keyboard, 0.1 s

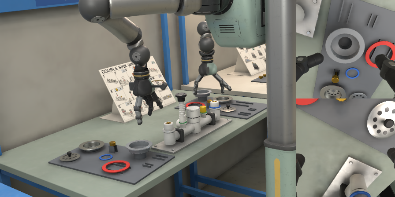R 261 519 2047, 0 100 0, 99 0 -14, 119, tips 0 -69 145, 23 100 131, 0 67 147, -23 102 130. L -51 462 1522, 0 100 0, -41 0 -91, 72, tips 0 52 145, 23 -101 131, 0 -38 141, -23 -102 129. Base. Camera 641, -2 25 97, 100 9 0

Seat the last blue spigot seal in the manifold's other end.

R> f1 w16 L> a13 s2 q8 x10 thumb 0 -2 -3 middle 0 2 -3
